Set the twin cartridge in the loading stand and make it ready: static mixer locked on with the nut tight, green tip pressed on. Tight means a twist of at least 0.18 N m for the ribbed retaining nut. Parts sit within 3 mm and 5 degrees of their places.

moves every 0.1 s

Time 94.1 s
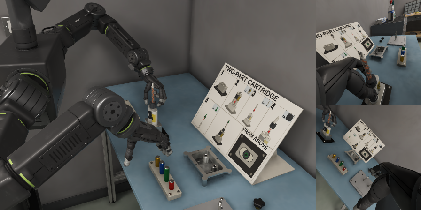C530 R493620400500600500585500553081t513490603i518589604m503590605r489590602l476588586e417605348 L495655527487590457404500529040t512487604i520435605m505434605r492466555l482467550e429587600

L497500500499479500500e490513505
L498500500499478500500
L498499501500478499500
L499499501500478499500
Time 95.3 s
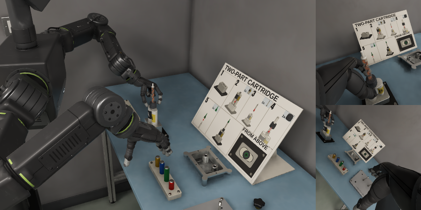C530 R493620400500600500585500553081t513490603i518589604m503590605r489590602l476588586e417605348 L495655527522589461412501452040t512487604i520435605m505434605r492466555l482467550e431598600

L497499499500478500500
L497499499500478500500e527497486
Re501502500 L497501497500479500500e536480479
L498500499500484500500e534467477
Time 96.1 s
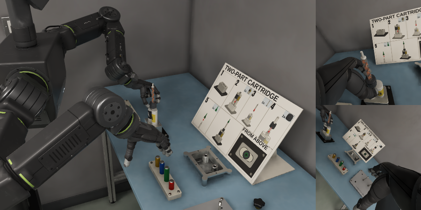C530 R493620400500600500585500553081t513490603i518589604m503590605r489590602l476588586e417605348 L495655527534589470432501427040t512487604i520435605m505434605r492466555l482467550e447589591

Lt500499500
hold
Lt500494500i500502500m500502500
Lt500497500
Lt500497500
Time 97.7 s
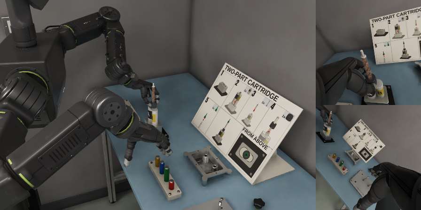C530 R493620400500600500585500553081t513490603i518589604m503590605r489590602l476588586e417605348 L495655527533589470432501427021t513476604i520442605m505443604r492466550l482467545e447589591

Lr500499498l500499498
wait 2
L499500501500505500500
L500500501500512500500r499499499l500499499
L500500502500519500500
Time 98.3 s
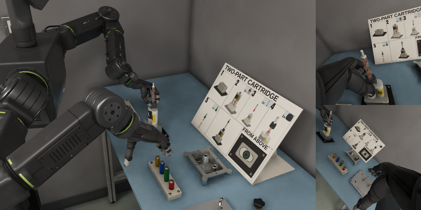C530 R493620400500600500585500553081t513490603i518589604m503590605r489590602l476588586e417605348 L495655527531589468428501431021t513476604i520442605m505443604r492465548l482465543e445589592

L500500502500522500500t501488496i499506498
L500500502500523500500t501486496i499507499m500505499r500499499
L501500502500523500500t501484495i499508498
L501500502499523500500r500499500
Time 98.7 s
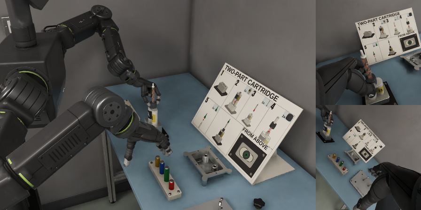C530 R493620400500600500585500553081t513490603i518589604m503590605r489590602l476588586e417605348 L495655527521590461412500453021t514476604i520442605m506443604r491464547l482465542e436589597

L501500501499523500500t500483495i499509498m499506498
L501500501499523499500
L501501500500523499500
L501500501500522500500
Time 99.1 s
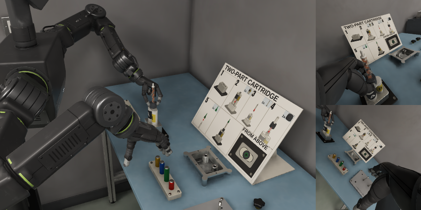C530 R493620400500600500585500553081t513490603i518589604m503590605r489590602l476588586e417604348 L495655527510589456402501480020t513476604i521442605m505443604r491464547l482465542e429588600

L501500500500522500500
L501500500500523500500
L501501500500523500500
L501501500500523500500
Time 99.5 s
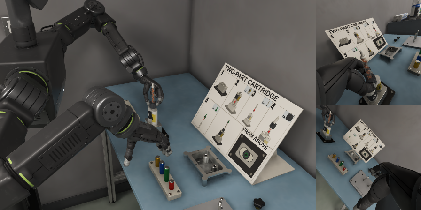C530 R493620400500600500585500553081t513490603i518589604m503590605r489590602l476588586e417604348 L495655527497589455400500508020t513476604i521442605m504443604r491464547l482465542e430583599

L501500500500522500500
L501500500500522500500
L501500499500522500500
L501500499499523500500
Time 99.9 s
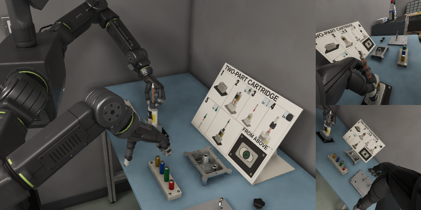C530 R493620400500600500585500553081t513490603i518589604m503590605r489590602l476588586e417605348 L495655528487590458405500531020t513475604i521442605m504443604r491464547l482465542e433579597

L500501499499523500500
L500501499499523500500
L500501498499523500500
L500501497500523500500
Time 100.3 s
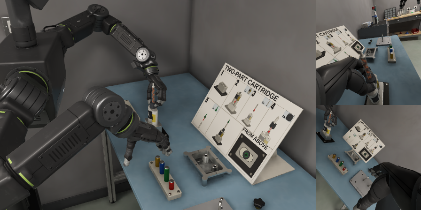C530 R493620400500600500585500553081t513490603i518589604m503590605r489590602l476588586e417604348 L496655528475590463419501558020t514476604i521442605m504443604r491464547l482465542e434589598

L499500497500523500500
L499500497500524501500
L499501498499524501500
L499501497499523501500
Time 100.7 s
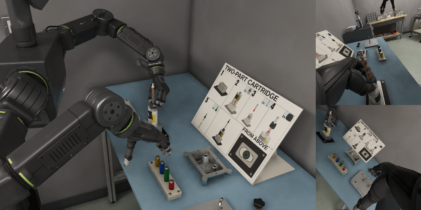C530 R493620401500600500585500553081t513490603i518589604m503590605r489590602l476588586e417605348 L496655527465590472438501579020t514476604i521443605m504443604r491464547l482465542e440593595

L499500497500523500500
L498500497500523500500i498509497m501506499
L498500497500524501500
L498501497500523501500
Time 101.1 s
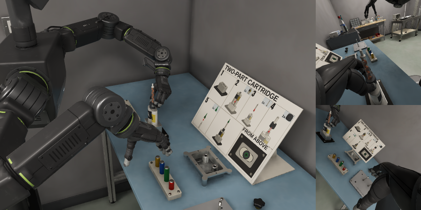C530 R493620400500600500585500553081t513490603i518589604m503590605r489590602l476588586e417605348 L496655527459589482462501593020t514476604i520443605m505443604r491464547l482465542e446595591

L499501497500523501500
L498500497500523500500
L498500497500524500500
L497500497501524500500
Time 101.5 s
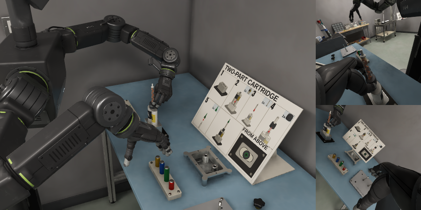C530 R493620400500600500585500553081t513490603i518589604m503590605r489590602l476588586e417605348 L496655527456590494489501599020t514476604i520443605m505443605r491464547l482465542e453597586

L497501497501523501500
L497501497501523501500
L497500497500524501500
L497500497500524501500
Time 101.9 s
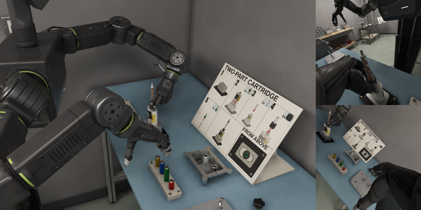C530 R493620401500600500585500553081t513490603i518589604m503590605r489590602l476588586e417605348 L496655526456589507517501599020t514477604i520443605m505444604r491464547l482465542e460595578

L497500498500523500500
L497500499501518500500t499482494i498508498m500504499
hold
hold
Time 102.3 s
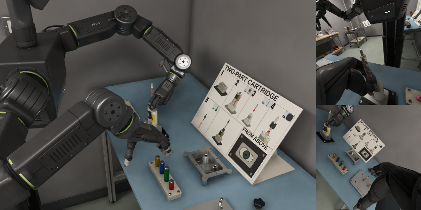C530 R493620400500600500585500553081t513490603i518589604m503590605r489590602l476588586e417605348 L496655526458590516537501593020t514477604i520443605m505444604r491464547l482465542e467582566

hold
hold
L499500501500500500500
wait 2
L498500500
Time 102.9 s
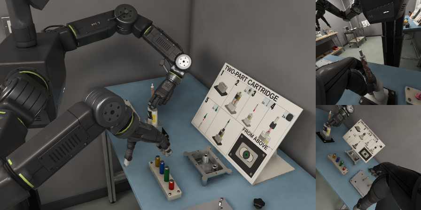C530 R493620400500600500585500553081t513490603i518589604m503590605r489590602l476588586e417605348 L496655526459590517539501592021t513476604i519443605m505443605r491464547l482465542e467581566

hold
L499500501500500500500
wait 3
Lt500483494i499508498
Lt500492498i500504500m500502500
Lt500501500i499500500m500500501
Li500499500m500499500
Lt500502500i500499500m500498500
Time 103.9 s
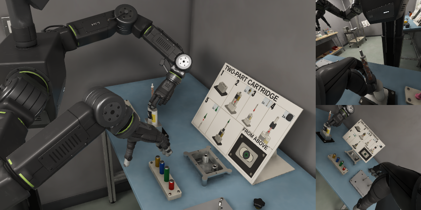C530 R493620400500600500585500553081t513490603i518589604m503590605r489590602l476588586e417605348 L497655526459590516539501592023t513478604i519441605m505442605r491464547l482465542e467582566

Lt500501500i500498500
Lt500503500i500497500m500496500
Lt500509500i500494500m500494500r500500502l500501501
Lt500507500r500502505l500502504
Li500497500r500501503l500501503
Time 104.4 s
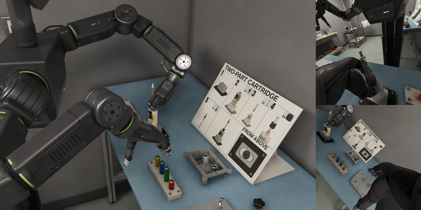C530 R493620400500600500585500553081t513490603i518589604m503590605r489590602l476588586e417605348 L496655526459590517539501592038t513486604i520435605m505435605r491465550l482466545e467582566

Lr500501505l501501505
L498499500500496500500t500501500r500501504
L498500500500489501500l500501503e494505512
L498500501500483501500e489508520
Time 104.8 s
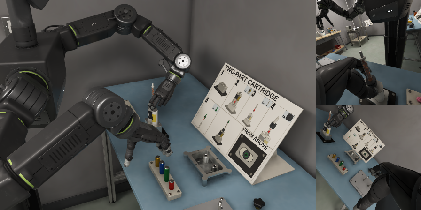C530 R493620400500600500585500553081t513490603i518589604m503590605r489590602l476588586e417605348 L496655526457589514532501595039t513487604i520435605m505435605r491466554l482467549e467582567

L498500502500479501500r500500501l500500501e486510524
L499500503500478500500e484510525
L499499502500478500500e482509525
L499499502500479499500e482509524
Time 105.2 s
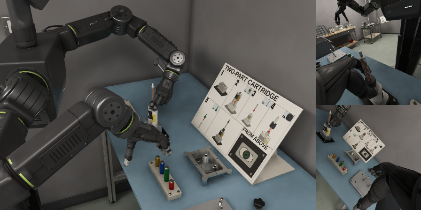C530 R493620400500600500585500553081t513490603i518589604m503590605r489590602l476588586e417605348 L496655526455589502506500600039t513487604i520435605m505435605r491466555l482467550e461585576

L499499502500479500500
L499499502499479500500e480510523
L499499502499478500500
L499500502499478499500e478511522
